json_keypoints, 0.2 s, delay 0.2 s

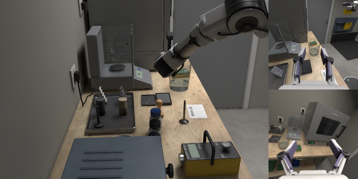R 610 -223 1328, 87 48 -7, 48 -81 35, 96. L 619 374 1167, 52 -84 -16, -86 -52 -3, 48. Camera -64 1260 1527, 66 -63 -42, -70 -71 -4
{"right": {"points": [505.3, -280.6, 1336.7, 582.4, -175.8, 1307.8, 637.6, -269.4, 1348.5]}, "left": {"points": [557.5, 475.2, 1185.7, 590.3, 356.7, 1165.6, 648.3, 391.7, 1167.9]}}

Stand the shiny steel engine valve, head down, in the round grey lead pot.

{"right": {"points": [505.5, -280.5, 1336.5, 582.8, -175.8, 1307.6, 637.8, -269.5, 1348.3]}, "left": {"points": [519.7, 462.9, 1178.3, 575.1, 356.5, 1144.2, 622.9, 404.3, 1139.9]}}
